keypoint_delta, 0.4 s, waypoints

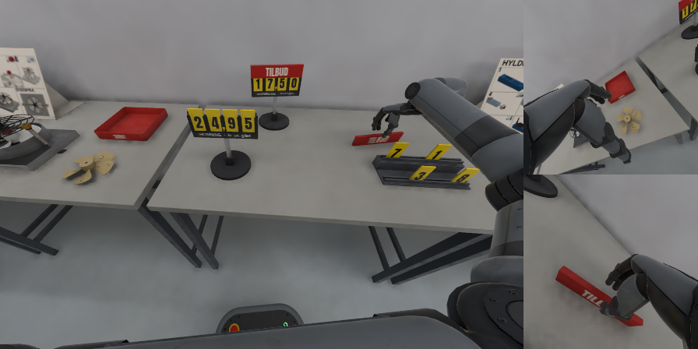R 480 404 604, 0 100 0, -15 0 99, 34, tips 16 21 124, 26 72 124, 6 72 125, -13 40 67. L -553 91 298, 0 100 0, 8 0 -100, 96, tips 17 13 122, 29 -106 123, 6 -107 125, -18 -107 121. Base. Camera 464, 0 74 67, 100 0 0

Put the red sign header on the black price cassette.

R502517500500500505501500496t500500500i500500500m500499499r500500500 L500500500
